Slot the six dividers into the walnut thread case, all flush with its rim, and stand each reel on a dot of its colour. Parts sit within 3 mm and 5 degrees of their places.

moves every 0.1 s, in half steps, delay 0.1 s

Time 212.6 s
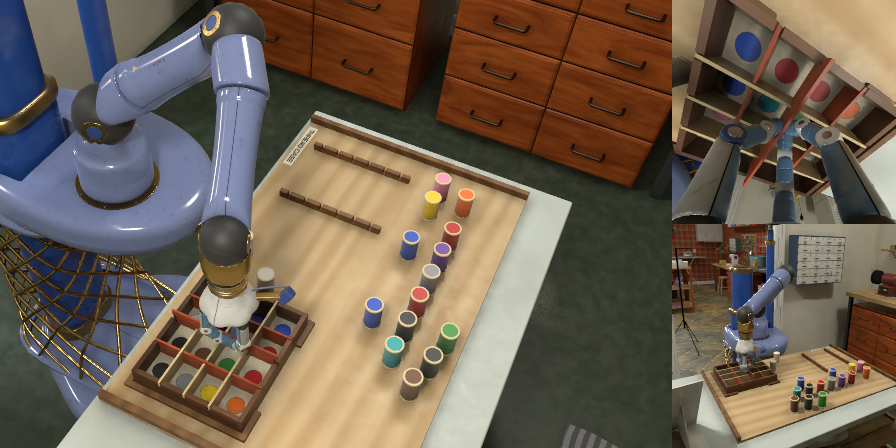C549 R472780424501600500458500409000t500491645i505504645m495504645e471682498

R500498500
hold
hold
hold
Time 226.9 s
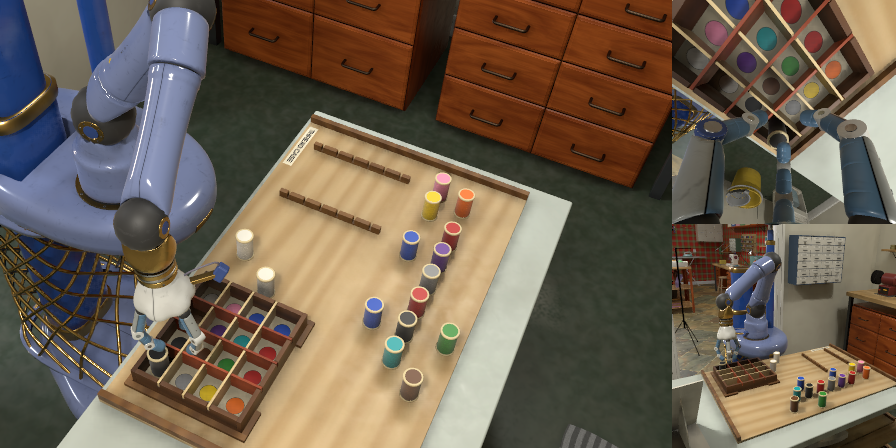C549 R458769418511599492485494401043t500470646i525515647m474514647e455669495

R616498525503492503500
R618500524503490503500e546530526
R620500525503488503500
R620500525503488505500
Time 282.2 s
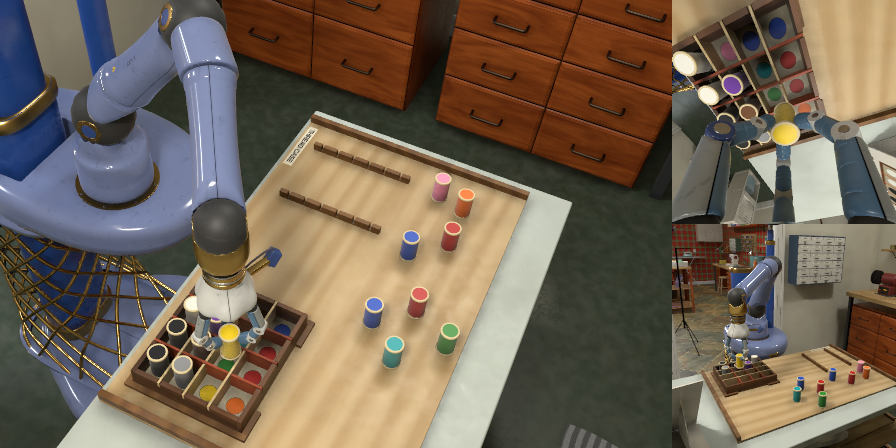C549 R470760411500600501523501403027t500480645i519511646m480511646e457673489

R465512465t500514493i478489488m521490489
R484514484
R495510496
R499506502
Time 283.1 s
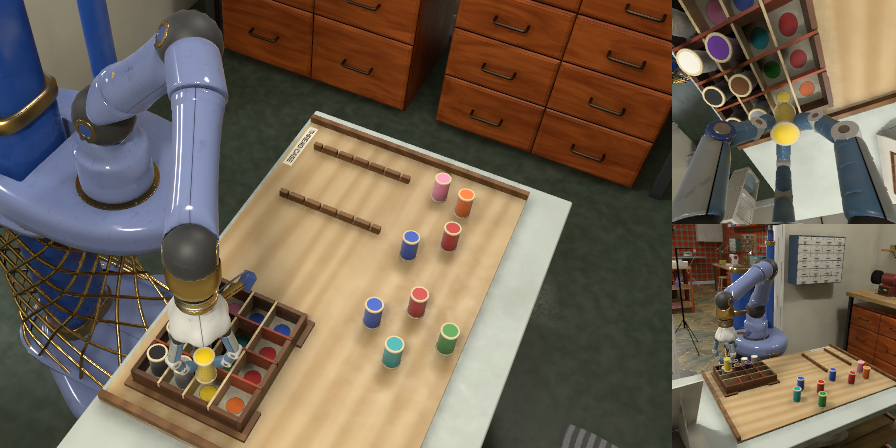C549 R464763405500600501523501403027t500480645i519511646m480511646e457676482

R497542501498500499500m522491489
R498548499
R500544500
R499536502
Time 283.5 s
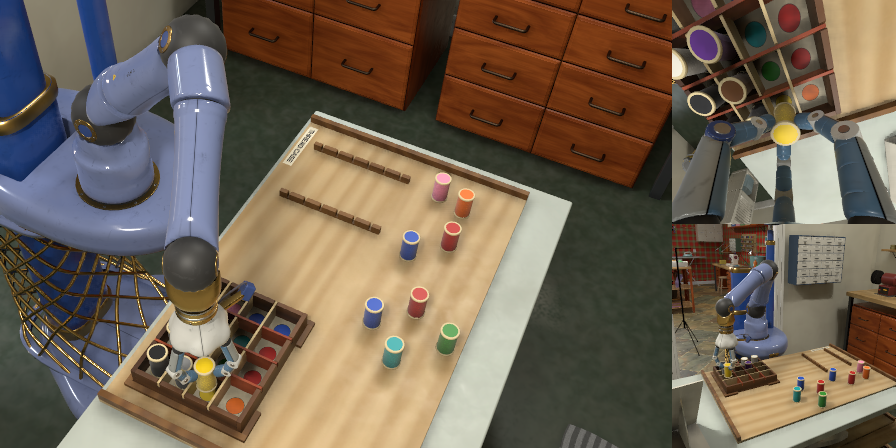C549 R463772405500600500523499403027t500480645i519511646m480511646e458678481

R499528502
R500520500t500511495i483491491m517493492
R500510500t500504499i494497498m506497498
R500504500t500499500i500501500m499500500
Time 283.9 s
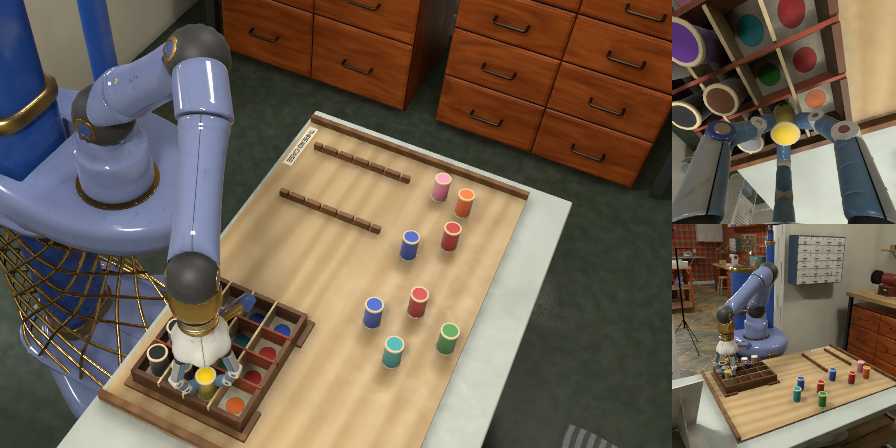C549 R463779405500600499523499403027t500480645i519511646m480511646e459680479

Rt500499500i501501500m499500500
Rt500498500i501501500m499501500
Rt500498500i501501500m498501500
Rt500495500i504502500m496503500
Rt500494500i504502500
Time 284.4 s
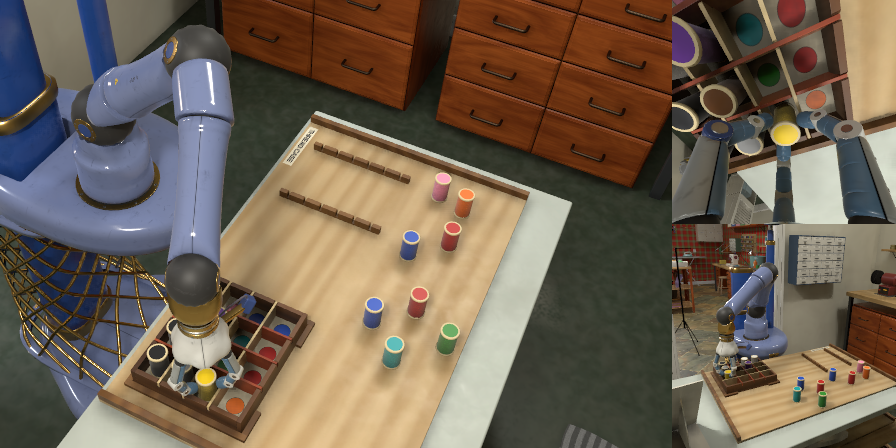C549 R463779405500600499523499403035t500476646i523513646m477513646e460680479

Rt500495501i503502500
R500496500t500497501
R500476500
R506456502t500499500
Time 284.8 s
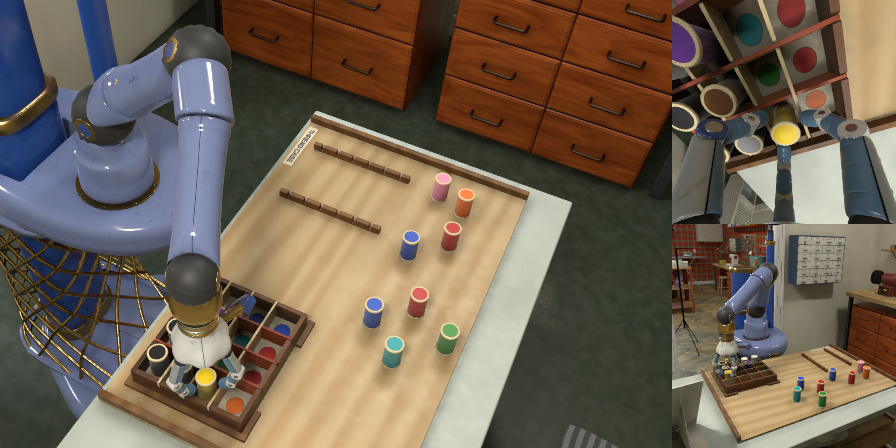C549 R463778405500600499523499403042t500471646i525515646m475515646e459680479

R532456530e502482539
R560466562e509478562
R579480587500498500500e510478573
R584494597e510482573
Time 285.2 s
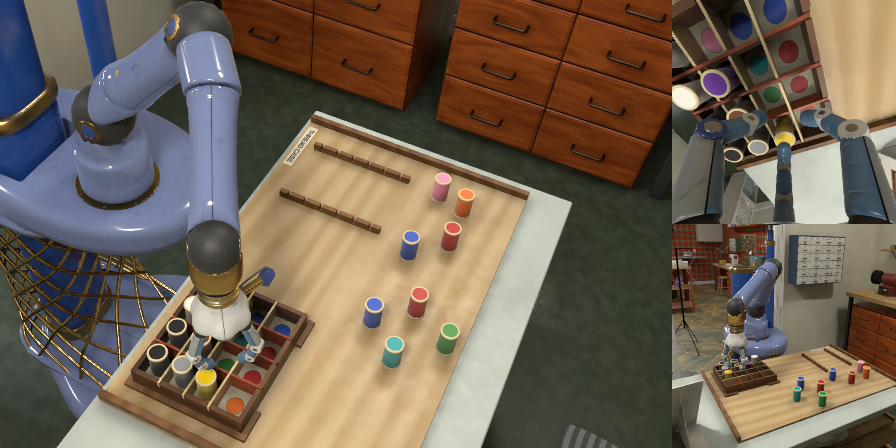C549 R475770417501600499524499403043t500470646i526515646m474515646e460674491

R587498600502498501500e509488570
R585498600502498501500e508492566
R584500597502498501500
R588500596
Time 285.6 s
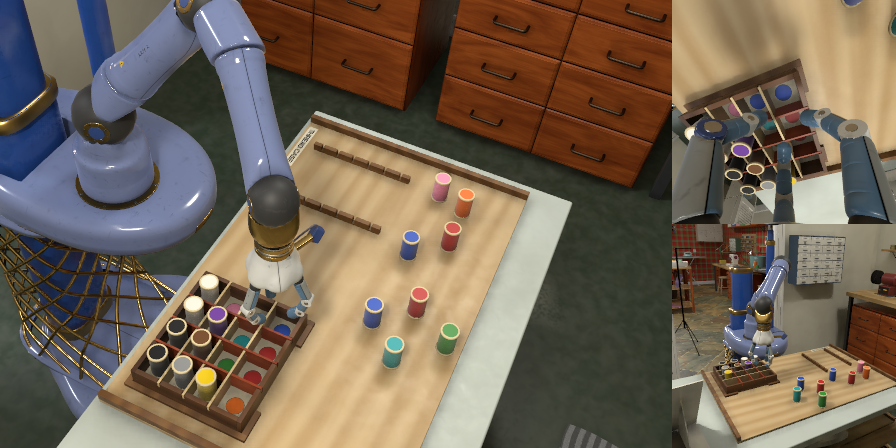C549 R491769436500600499525499403043t500470646i526515646m474515646e461672503

R586500596503496499500
R586502598
R584502597500498500500e517516552
R585502595500498500500e519522551
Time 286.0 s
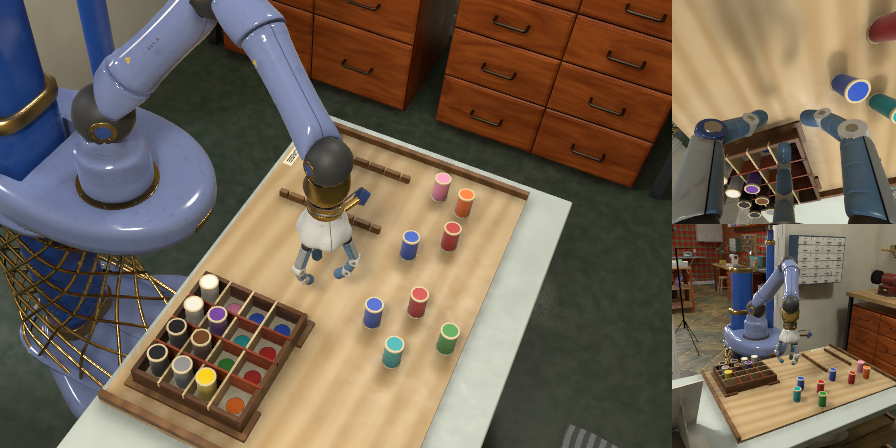C549 R511770457500600499527499404043t500470646i526515646m474515646e464673514

R585500595503496499500e520524542
R585500593503496499500e521526538
R586500596e524530537
R585500595501498498500e525534533
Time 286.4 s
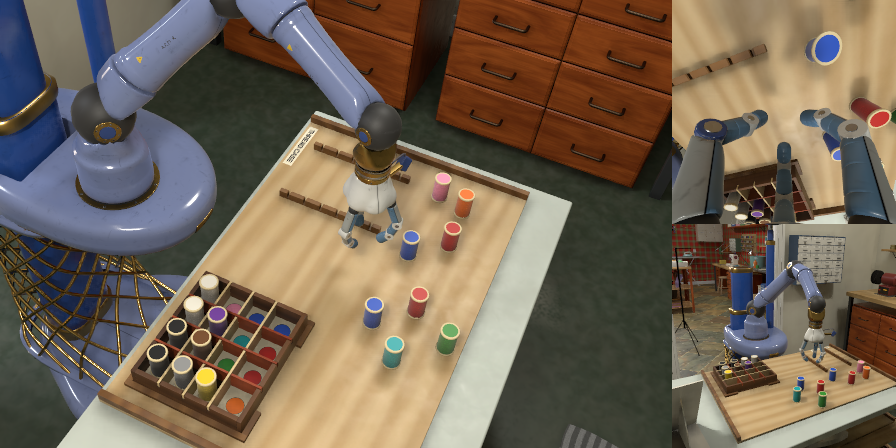C549 R530770478500600500529500404043t500470646i526515646m474515646e469679525

R586500596501496498500e530542529
R588502592e536548520
R588502592503498499500e537554514
R586502591e539562509
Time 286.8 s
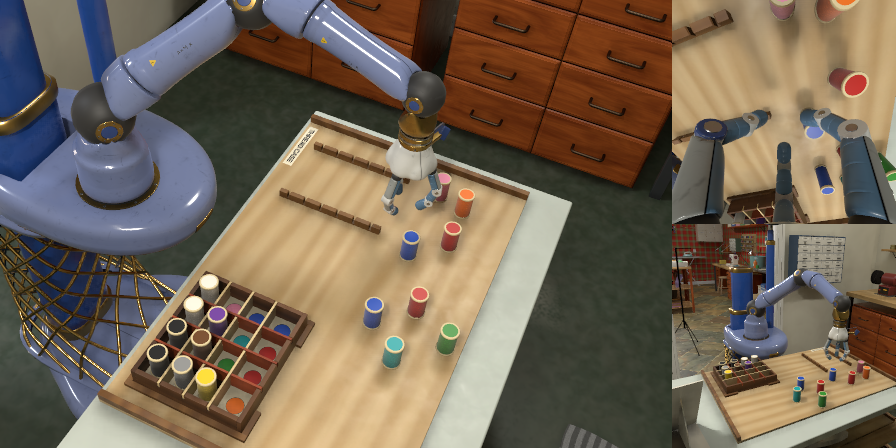C549 R549770499500600500531500405043t500470646i526515646m474515646e475688531

R580502589501498496500e542566501
R576504584
R554508560
R533514534503500499500
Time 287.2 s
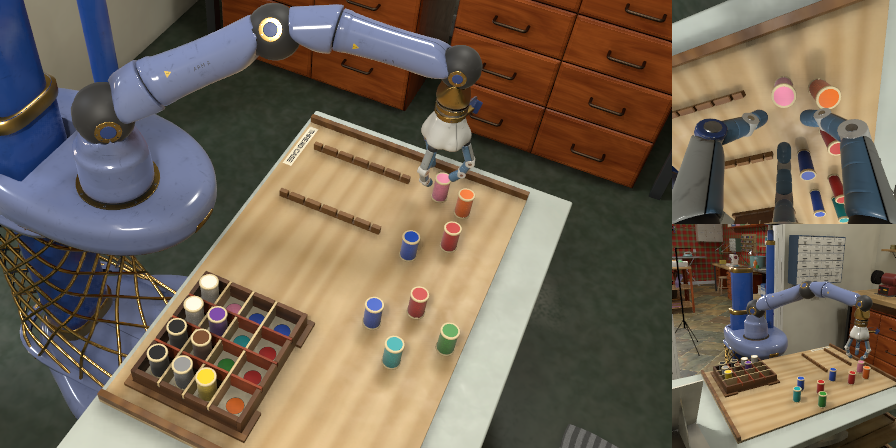C549 R566771518500600499532499405043t500470646i526515646m474515646e485704531

R517512514
R508508502
R502504501
hold
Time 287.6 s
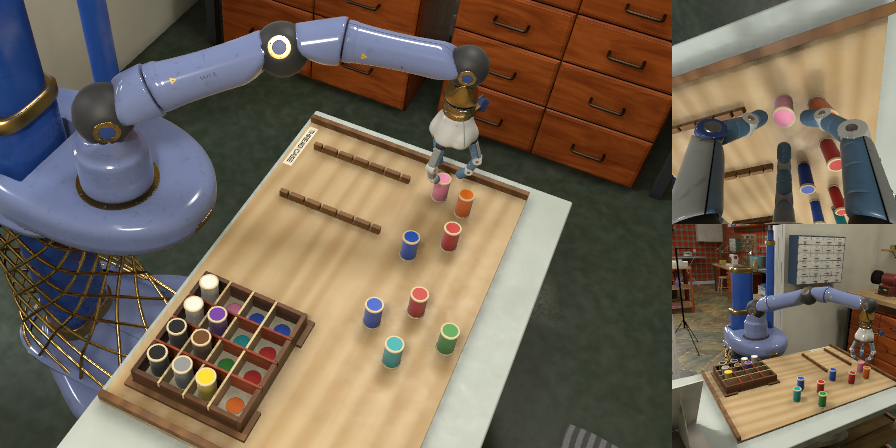C549 R569773521500600500532500405043t500470646i526515646m474515646e488711529

hold
hold
hold
R500512500
R501524503
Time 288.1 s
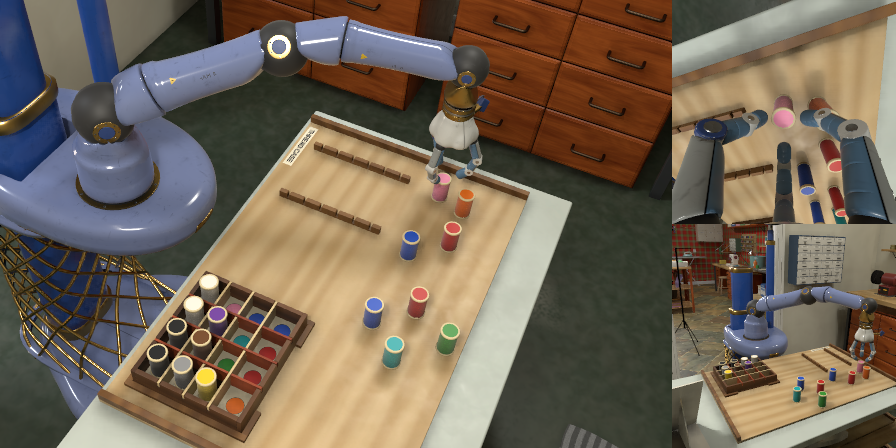C549 R569774521501600501532500405043t500470646i526515646m474515646e488711529

R501528503
R499526502t500502500i498499500m501499500
R500518500t500504500i496498500m503498500
R500510500t500504500
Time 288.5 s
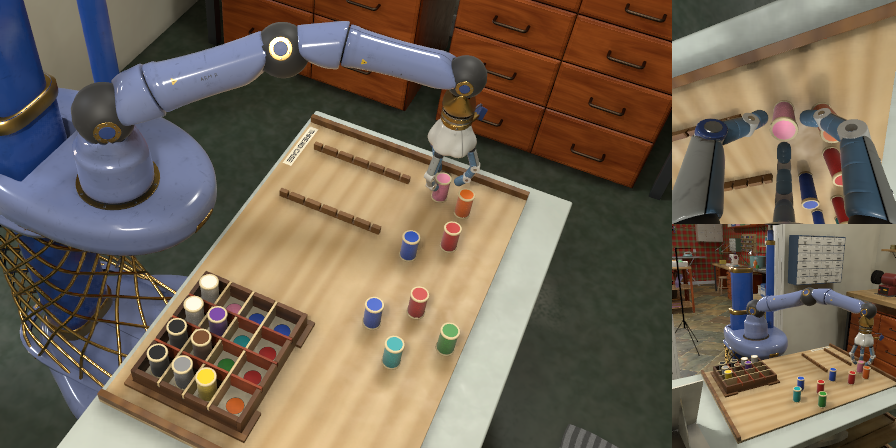C549 R569779522501600501532500405041t500471646i525514646m475515646e488712530

R500506500t500504500i496498500m503498500
Rt500504500i496498500m503498500
Rt500504500i496498500m503498500
Rm503498500
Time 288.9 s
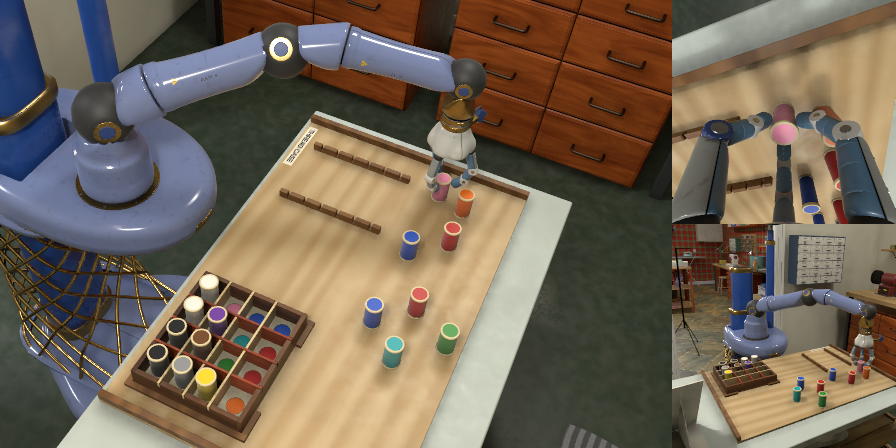C549 R569780522501600501532500405031t500477647i520512647m479512646e488713530

Rt500504498i494496497m506497498
Rt500513494i484490491m516491492
Rt500519490i476486485m524486486
Rt500517491i478487487m522487487
R500496500t500517492
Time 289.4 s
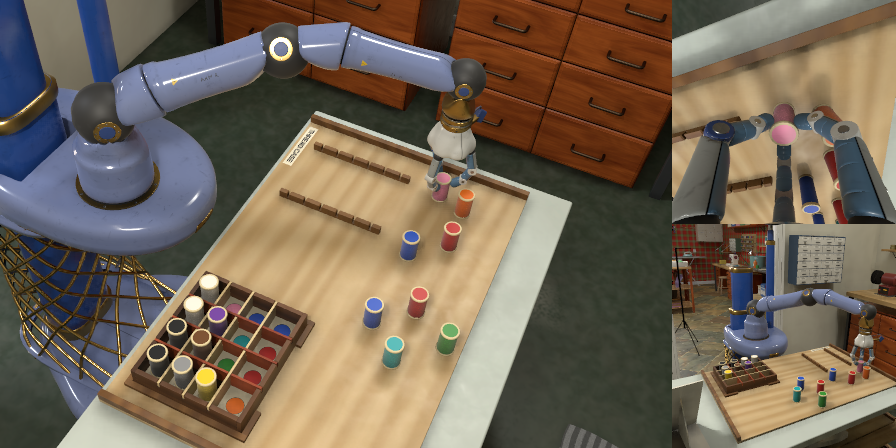C549 R569780522501600501532500405027t500479646i518511645m480511646e488713530

R498484499m522487487
R498466499t500518492i478487487
R499440502
R496420499
